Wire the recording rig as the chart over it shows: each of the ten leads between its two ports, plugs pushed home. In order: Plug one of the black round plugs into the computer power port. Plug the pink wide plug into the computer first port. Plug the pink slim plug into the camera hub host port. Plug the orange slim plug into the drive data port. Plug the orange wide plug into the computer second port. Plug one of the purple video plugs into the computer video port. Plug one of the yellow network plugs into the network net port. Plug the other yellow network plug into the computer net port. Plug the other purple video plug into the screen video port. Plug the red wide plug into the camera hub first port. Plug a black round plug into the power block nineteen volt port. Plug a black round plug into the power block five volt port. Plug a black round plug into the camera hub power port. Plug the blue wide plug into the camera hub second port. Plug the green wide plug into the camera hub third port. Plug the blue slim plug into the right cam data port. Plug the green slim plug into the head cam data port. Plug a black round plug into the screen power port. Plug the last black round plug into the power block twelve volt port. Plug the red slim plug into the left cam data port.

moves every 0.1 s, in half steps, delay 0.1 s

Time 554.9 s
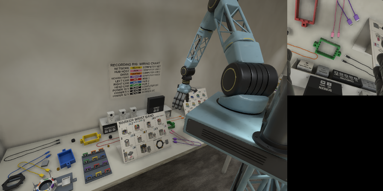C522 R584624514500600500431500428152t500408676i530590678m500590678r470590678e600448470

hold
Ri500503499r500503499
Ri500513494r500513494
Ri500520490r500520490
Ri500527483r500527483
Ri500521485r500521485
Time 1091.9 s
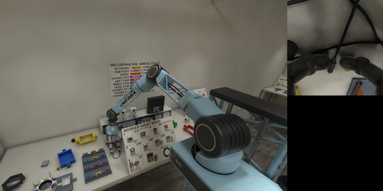C522 R435705476488599489551497414014t500480658i530625657m500517660r470625657e521554464

R500502498
Rt500501500m500499500
Rt500505500m500496500
Rm500495500
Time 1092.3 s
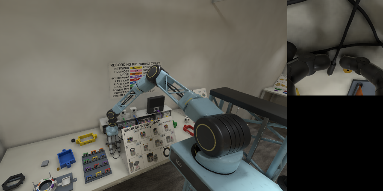C522 R435706476488599490551497414014t500480658i530625657m500517660r470625657e521554463

Rt500505500m500495500
Rt500504500m500495500
Rt500504500m500495500
Rt500504500m500495500
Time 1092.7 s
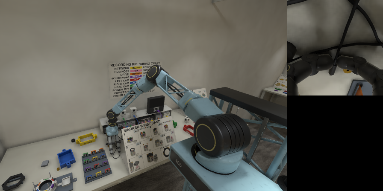C522 R435706476488599489551497414003t500485658i530625657m500512660r470625657e521554464

R500498500t500501499i500499501m500498499
Rt500503498i500494505m500494497r500496503
R500498500i500493506r500492507
Ri500493506r500493506
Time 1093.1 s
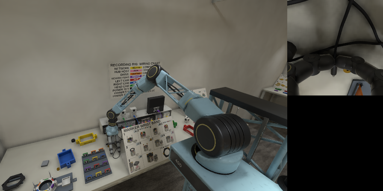C522 R435706476488599489551497414000t500487658i530624657m500510660r470624657e521554464

R500492502i500492506r500492506
R500486500i500492506r500493505
R500474500i500492506
R498466500i500492505r500494504e510480500
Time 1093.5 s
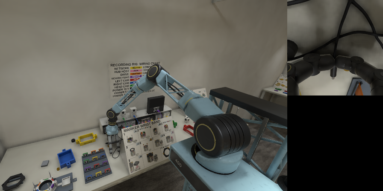C522 R435704476488599489551497414000t500487658i530616664m500509660r470613666e521553463

R498462500i500492505r500493504e512478501
R500466498t500502499i500493504m500497498r500495503
R500476498m500497499
Ri500501500r500501499
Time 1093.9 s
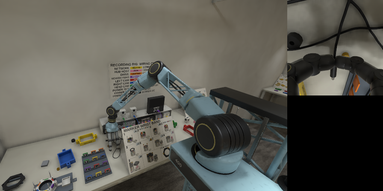C522 R434698476488599490551497414000t500487658i530607670m500508660r470607670e523547463

Ri500503498r500502498
Ri500503498r500503498
hold
R502500500498504500500i500502499r500502499
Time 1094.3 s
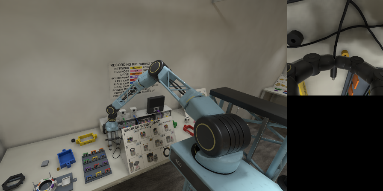C522 R434696476488599489551497414000t500487658i530607670m500508660r470607670e524547463

R507500506496524501500
R512498511491544502500
R514498513489552506500
R516500512489554506500
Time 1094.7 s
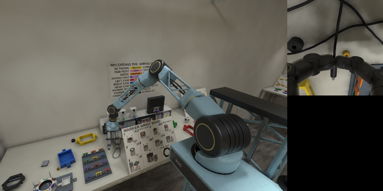C522 R435696477486598489540495409000t500487658i530610668m500508660r470610668e525546463

R514500513490554508500m500497498
R509498514494554509500i500498501r500499501
R513502515496552509500t500503498i500497502m500496497r500497502
R511504515498552510500i500495503m500495497r500494503
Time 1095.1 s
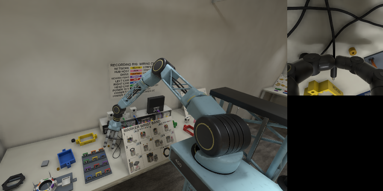C522 R438696480476596490496488401000t500487658i530609669m500508660r470610668e529543464

R511506515500554510500i500495503r500495503
R507504516504554511500i500495502r500495503
R507506514506554511500i500496502r500496502
R507506514506552509500
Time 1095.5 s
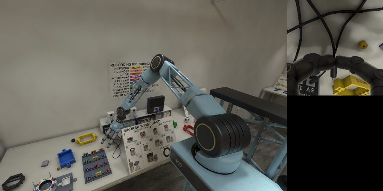C522 R440697484467594499463486408000t500488658i530604672m500508660r470604671e524536460

R506510511507548508500
R504512511509546504500
R500518510510542502500
R496518509510534502500
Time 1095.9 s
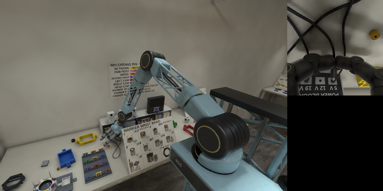C522 R441699487464591518429485431000t500488658i530601673m500508660r470600673e507530450

R499514506508520500500i500499501
hold
hold
hold
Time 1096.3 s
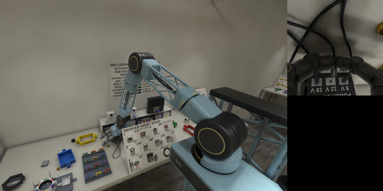C522 R441701489467590528419487443000t500488658i530601674m500508660r470600673e494531441

hold
R498500500500500500500
R500502500i500501499m500496498
R502506500i500502498r500502499
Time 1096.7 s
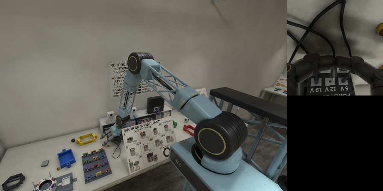C522 R441702489467590528419488443000t500488658i530600674m500508660r470600673e493531440

Rt500502499i500504497m500497498r500504498
R500502500i500506497r500506497
Ri500506497r500506497
Ri500505497r500505497
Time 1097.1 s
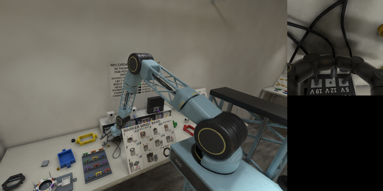C522 R441702489467590528419488443000t500488658i530604671m500508660r470604672e493532441

Ri500503498r500504498
R500500498i500503498r500503498
Ri500503498m500497499r500502498
Rr500502499
Ri500502499r500502499
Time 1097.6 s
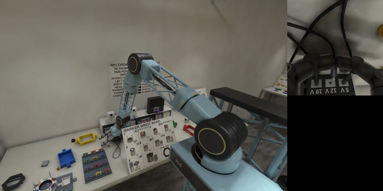C522 R441702489467590528419488443000t500488658i530610668m500508660r470610668e493532441

R497496503495500495500t500503498m500495497
R489492512485502485500t500505497i500496503m500492495r500498501
R484488519478504477500t500506496i500493505m500490494r500495503
R483488521477506475500t500506497i500492505r500493504
